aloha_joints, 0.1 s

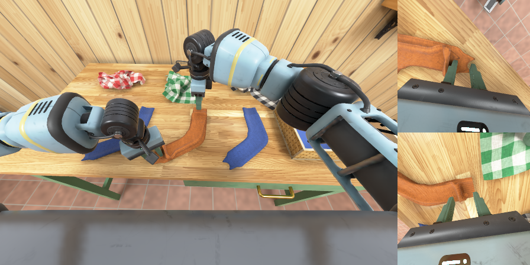R joints 117 0 -85 51 -96 92 -33, 620 -2 871, 0 0 -100, 99 -10 0, 44. L joints 107 46 -88 127 -104 84 -72, 406 157 815, 4 -8 -100, -46 89 -9, 29. Torso joints 359. Base. Head 0 55. Camera 203 0 1249, 57 0 -82, 0 -100 0
[1.866, 0.808, -1.537, 2.212, -1.811, 1.473, -1.261, 0.27, 2.040, 0.000, -1.480, 0.896, -1.676, 1.608, -0.576, 0.40, 0.359, 0.000, 0.000, 0.000, 0.001, 0.960]

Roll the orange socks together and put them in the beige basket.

[1.862, 0.807, -1.539, 2.210, -1.816, 1.470, -1.262, 0.22, 2.040, -0.001, -1.480, 0.894, -1.676, 1.608, -0.577, 0.40, 0.359, 0.000, 0.000, 0.000, 0.001, 0.960]
